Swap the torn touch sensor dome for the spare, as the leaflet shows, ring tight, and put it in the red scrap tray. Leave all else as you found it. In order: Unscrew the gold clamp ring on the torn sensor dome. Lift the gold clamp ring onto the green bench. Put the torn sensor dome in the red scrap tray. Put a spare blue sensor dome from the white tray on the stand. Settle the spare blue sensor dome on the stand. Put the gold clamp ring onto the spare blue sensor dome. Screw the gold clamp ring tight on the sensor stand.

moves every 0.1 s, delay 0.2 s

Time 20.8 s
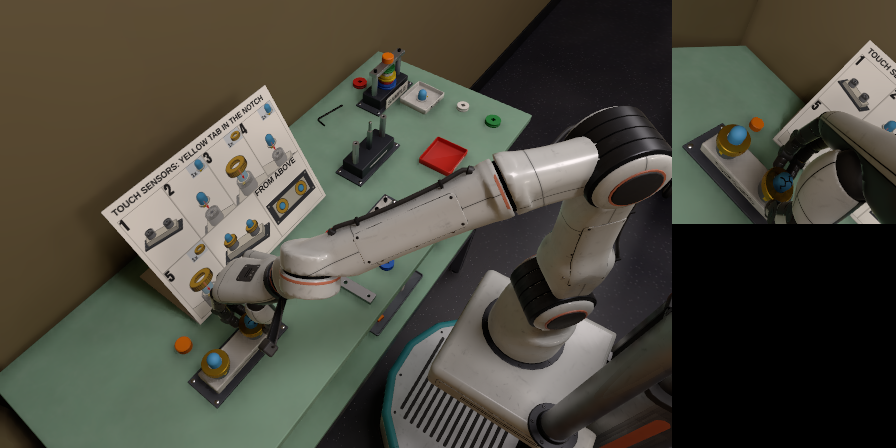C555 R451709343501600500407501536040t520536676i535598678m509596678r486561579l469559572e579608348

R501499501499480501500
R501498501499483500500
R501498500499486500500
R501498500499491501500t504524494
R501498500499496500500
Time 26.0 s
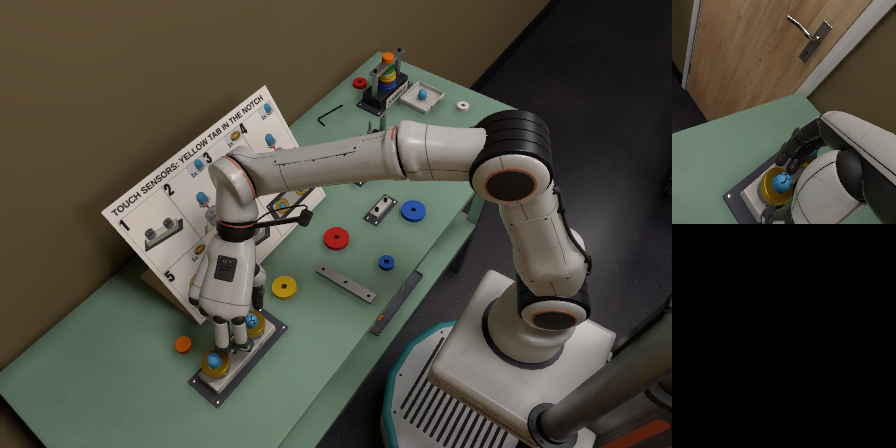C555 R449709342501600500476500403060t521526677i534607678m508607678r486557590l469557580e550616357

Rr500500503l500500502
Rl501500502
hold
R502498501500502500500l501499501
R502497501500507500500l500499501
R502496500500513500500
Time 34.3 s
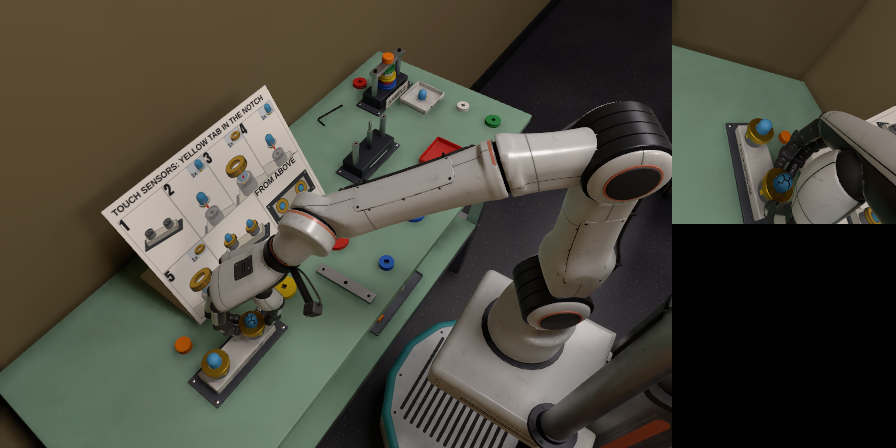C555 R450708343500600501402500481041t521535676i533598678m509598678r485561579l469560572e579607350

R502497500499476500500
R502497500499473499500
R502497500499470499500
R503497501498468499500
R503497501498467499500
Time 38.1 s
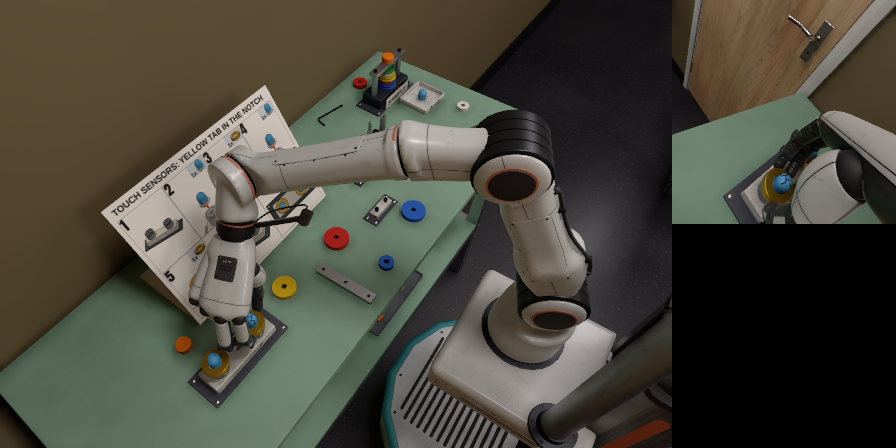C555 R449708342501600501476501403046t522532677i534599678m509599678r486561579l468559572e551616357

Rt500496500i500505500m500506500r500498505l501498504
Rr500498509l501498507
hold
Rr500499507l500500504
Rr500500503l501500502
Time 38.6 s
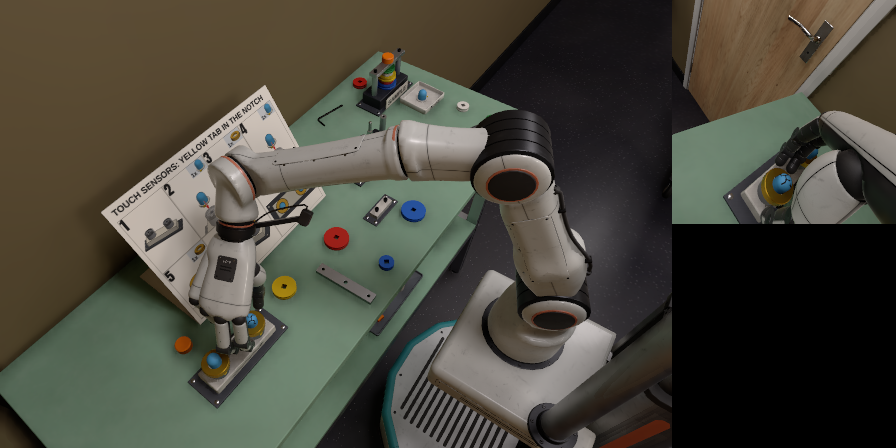C555 R449708342501600501476501403060t521526677i534607678m509607678r486558587l469557578e551616357

Rr500500502l501500502
hold
Rl500499502
R502498501500501500500
R502496501499507501500
R502494501499513501500l501500500
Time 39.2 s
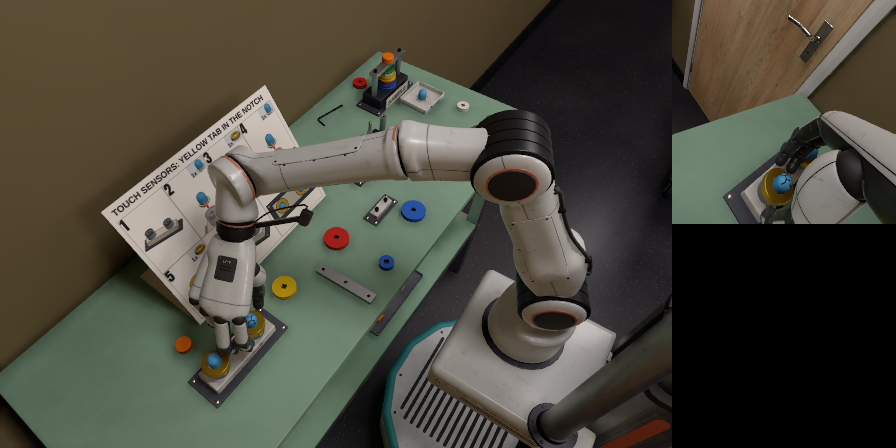C555 R449708342501600501476501403060t522526677i534607678m509607678r486557594l469556584e551616357

R503496501500518500500
R502498500500524500500
R502499500500530501500
R502499500500535501500
R502499500501534501500
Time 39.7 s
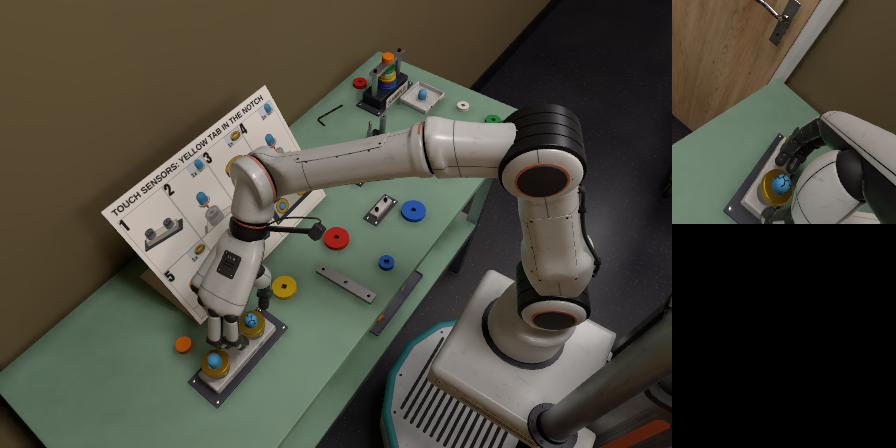C555 R450707342502600499446501416060t522526677i534607678m509607678r486557594l470555584e559613356

R502499499501531501500
R502499500501528502500
R502499500501524502500
R502499500501521501500
R501499500501520501500
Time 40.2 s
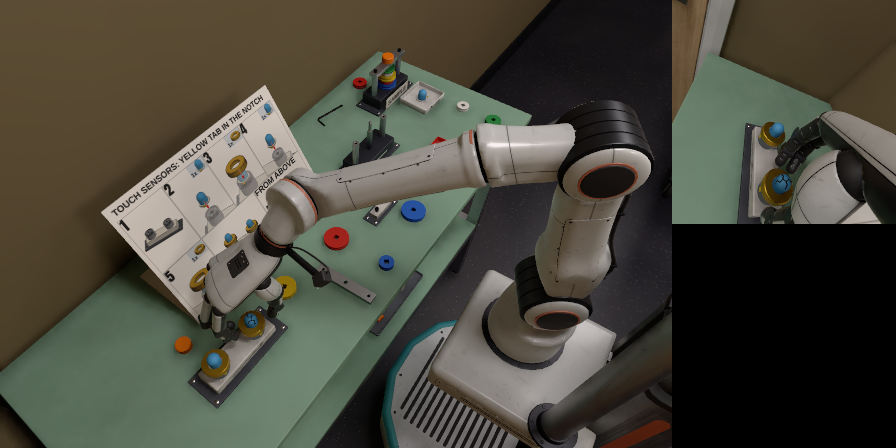C555 R450707342501600499407501464060t522526677i534607678m509607678r486557594l470555584e576608351

R501499499501520501500
R501499499501519500500
R501500500501518500500
R501499500501519500500
R501499500501520500500
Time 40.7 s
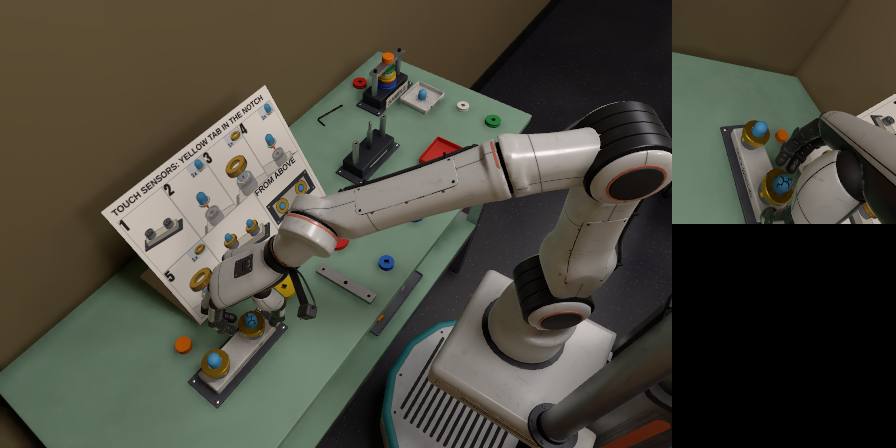C555 R451708342501600498400501500060t522526677i534607678m509607678r486557594l470555584e581607350

R501499500501521500500
R501500501501522500500
R500500501502525500500
R500500500502531500500
R500500500501535500500
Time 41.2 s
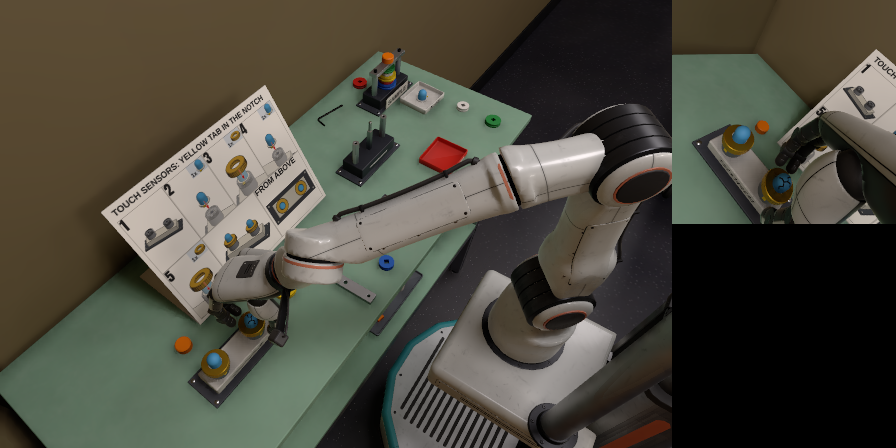C555 R451708342500600498407501536060t522526677i534607678m509607678r486557594l470555584e580607349

R500500500501537500500
R500500500501537499500
R501500500501537498500
R501501500501537498500
R501501500501537499500
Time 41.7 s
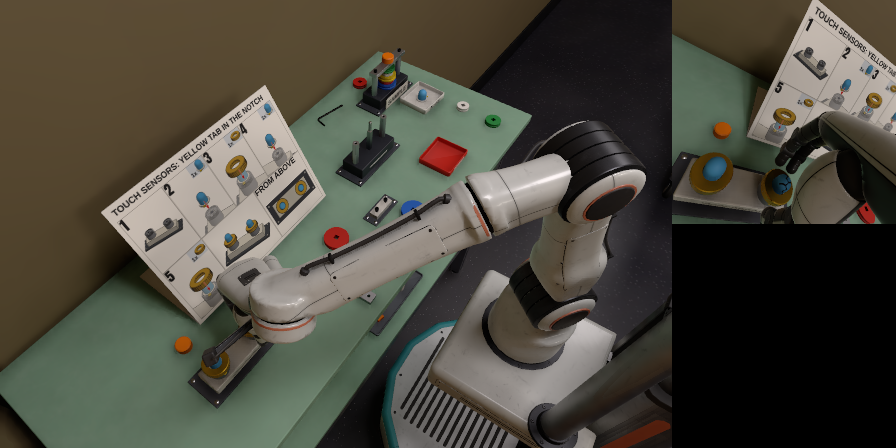C555 R451708342499600498455501589060t522526677i534607678m509607678r486557594l470555584e565611343

R501501500501538499500
R501501500500538498500
R501502500500534498500
R501502500500529499500
R501501500500523499500
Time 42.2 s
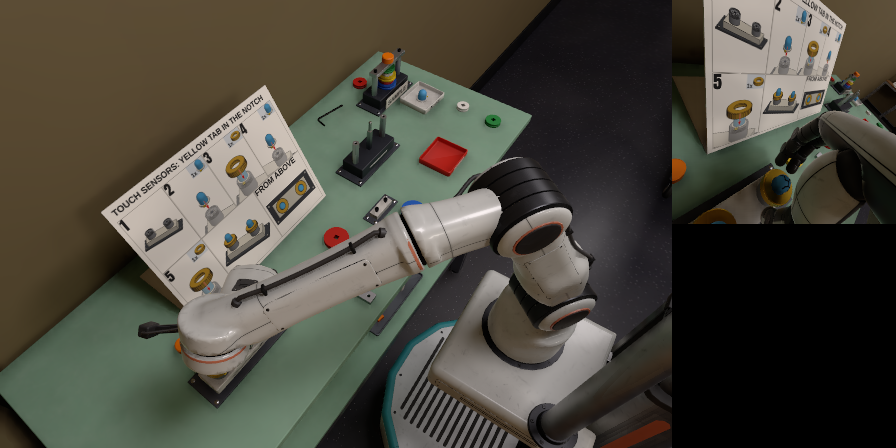C555 R451708342498600500517501599060t522526677i534607678m509607678r486557594l470555584e549618338

R501500501500517499500
R501500501500511499500
R501500500499505499500
hold
hold
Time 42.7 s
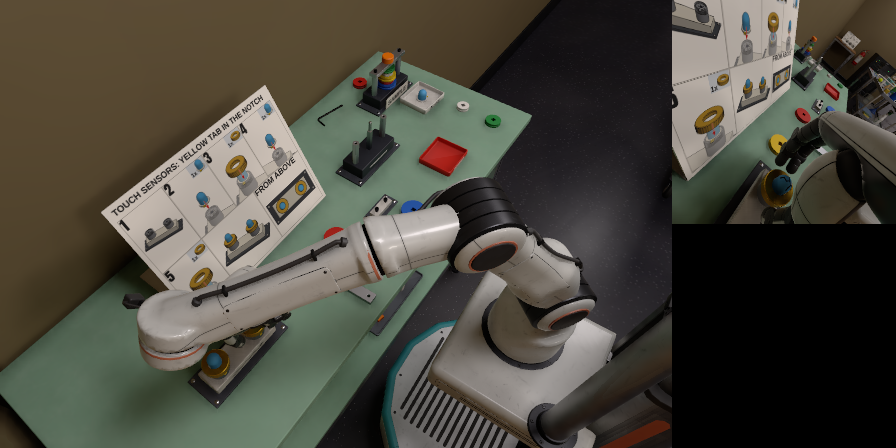C555 R451708342499600501549500587060t522526677i534607678m509607678r486557594l470555584e538625336

hold
Rt500506500i500495500m500494500
hold
Rt500505500i500495500m500494500
Rt500505500i500495500m500494500
Rt500505500i500495500m500494500
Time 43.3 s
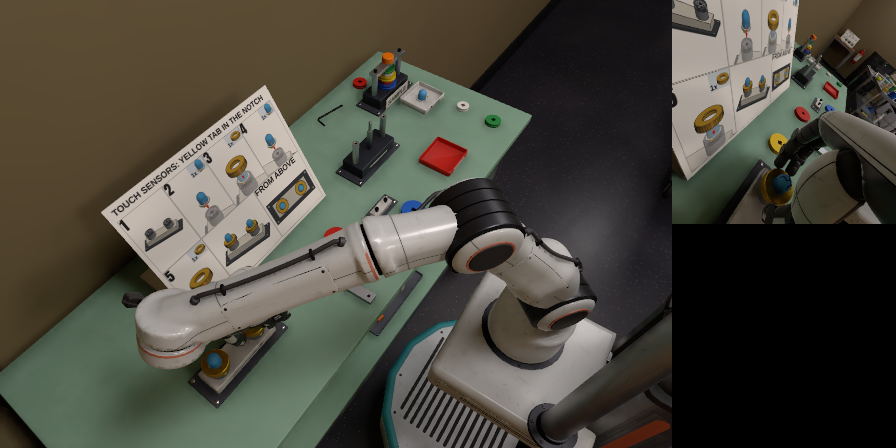C555 R451708341500600500549500587049t522531677i534602678m509601678r486557594l470555584e537625336

Rt500500499i500494500m500494500
Rt500502499i500499499m500499499
Rt500510498i499496499m500497498r500500499l500500499
Rt501518497i499494499m499494498r500500496l501500496
Rt501521495i499491498m499491497
Rt501520496r500500496l501501496
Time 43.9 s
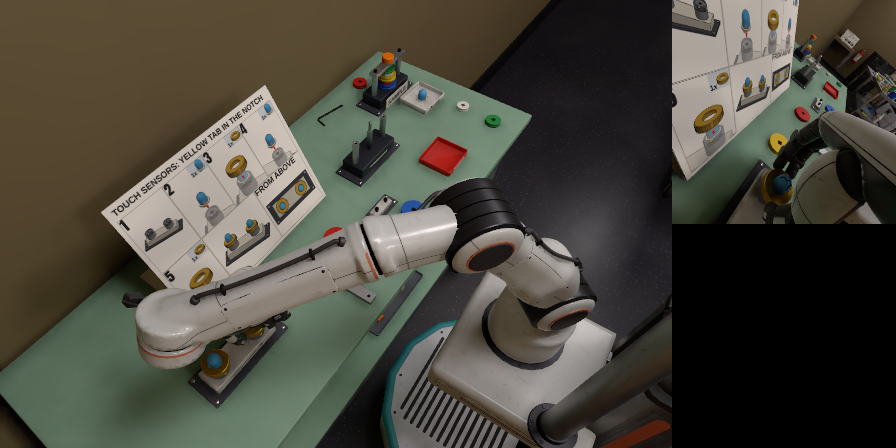C555 R451708342500600500549500587043t522533677i534598678m509596678r486557593l470555584e537625336

Ri499490498m500491497r500500496l501501496
Rr500500496
Rr500501496l500501497
Rr500501496l500501497
R501499501500496500500
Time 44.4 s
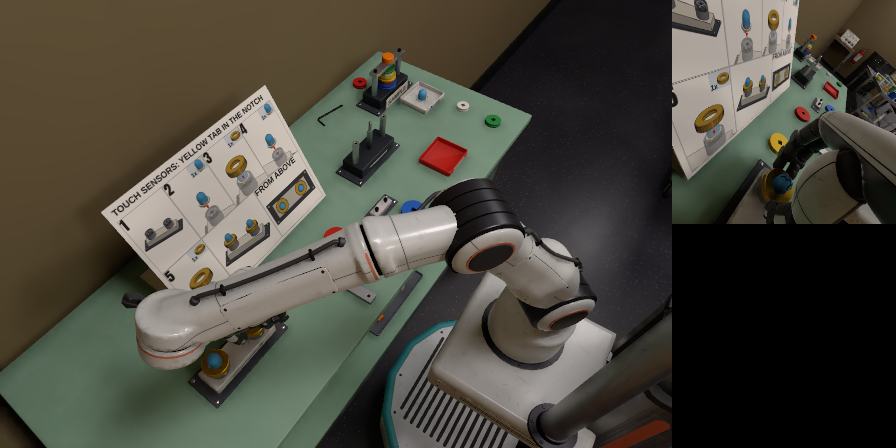C555 R451708341500600500549500587041t521534677i534597678m509595678r486557586l470557578e537625336

R501499501500490500500r499501497l500501497
R502499501500482500500
R502498500500474501500r499502498l500501498
R502498500500469501500
R501498500500467501500
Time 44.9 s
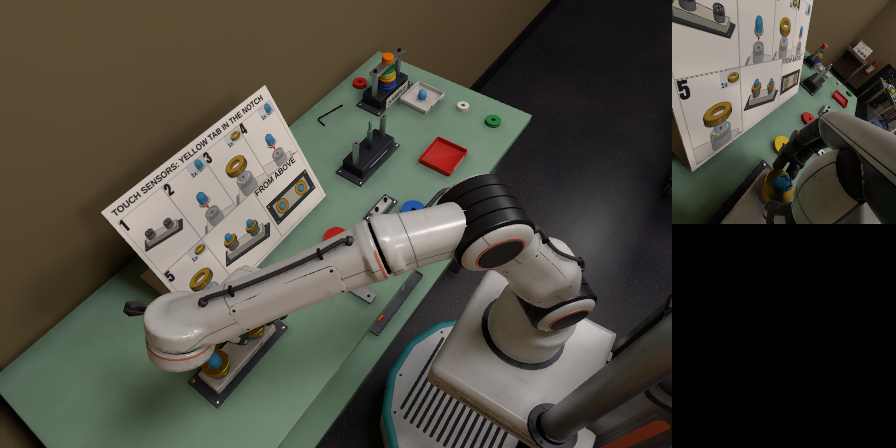C555 R451708342500600500535500593041t521534677i534597678m509595677r486558581l469558573e541623336

R501498500501467500500r500502499l500501500
R502498500501468501500
R502497500500468501500
R502497500499468501500
R501497500500468501500
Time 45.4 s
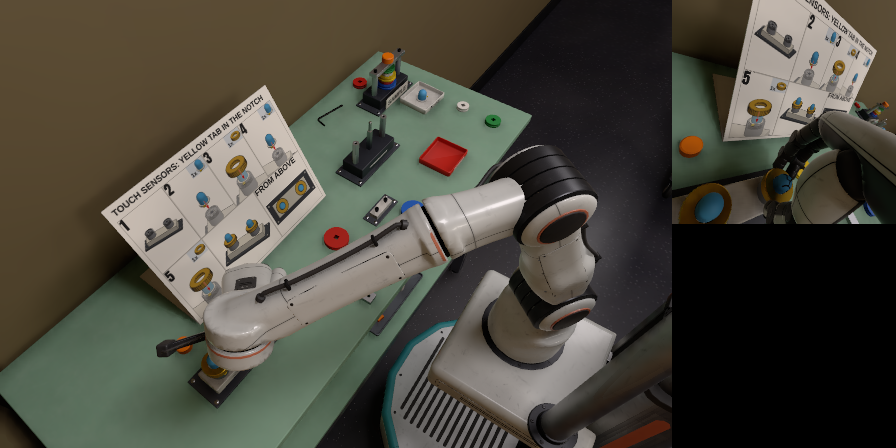C555 R451708342500600500477500597040t522534677i534597678m509595678r486561580l469560572e557614340

R501497500500467501500
R502497500499468501500
R502496500499468501500
R502496500499468501500
R502497500499470501500
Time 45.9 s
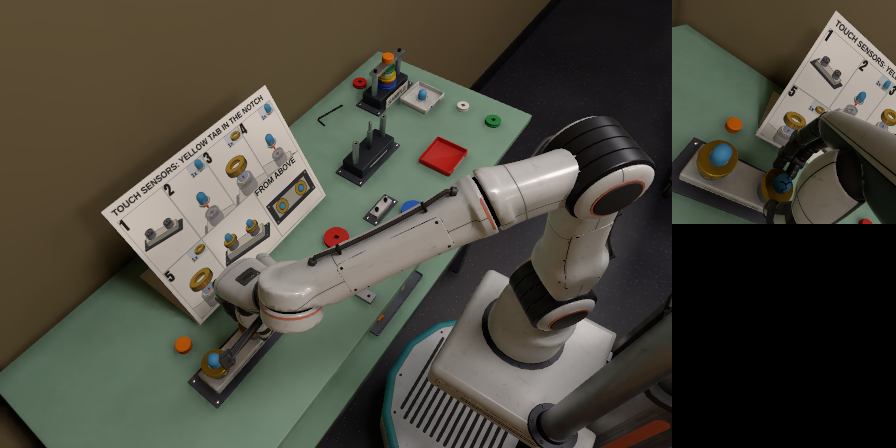C555 R451708342501600500425501567040t522535677i534598678m509596678r486561580l469560572e573609346

R502497500499473501500
R502496500499476501500i498488497
R502496500499479501500
R502496500499480501500
R501496500499480500500
